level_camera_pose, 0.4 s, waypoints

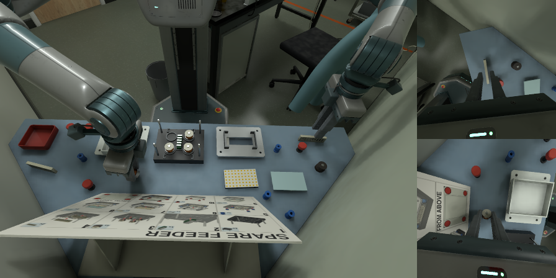R -202 546 255, -16 99 2, 7 -1 100, 27. L 356 519 388, 0 100 0, -6 0 -100, 22. Base. Camera 578, 2 83 56, 100 -2 0
R449637314484599502507499600027 L589630347500600500494500400022 B500500500

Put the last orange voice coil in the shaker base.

R450639314435576505507500600000
